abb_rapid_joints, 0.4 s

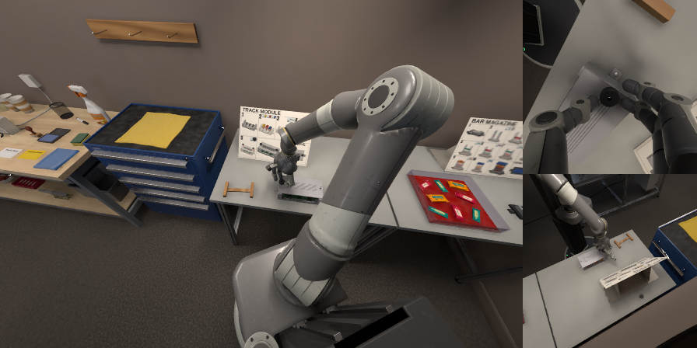R joints 62 30 49 122 -48 49 -8, 476 -156 84, 0 0 -100, 100 7 0, 34, tips 0 -30 176, 30 27 178, 0 28 178, -30 125 156. Torso joints 774. Base. Camera 12 130 788, 59 -21 -78, -34 -94 0
MoveAbsJ [62.2,30.4,48.8,122.1,-47.7,49.2,-7.6], vmax, fine, tool0;
g_MoveTo 33.9;
Set_thumb [0.0,-29.6,175.8];
Set_index [30.3,27.3,178.1];
Set_middle [0.0,27.6,177.7];
Set_ring [-30.3,125.2,156.4];
Set_torso [773.9];
Set_base [0.0,0.0,0.0];

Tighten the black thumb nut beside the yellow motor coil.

MoveAbsJ [67.4,35.4,57.0,121.4,-56.9,53.6,-50.9], vmax, fine, tool0;
g_MoveTo 34.0;
Set_thumb [0.0,-29.4,176.3];
Set_index [30.3,27.1,178.1];
Set_middle [0.0,27.4,177.7];
Set_ring [-30.3,125.0,156.6];
Set_base [-0.1,0.0,0.0];
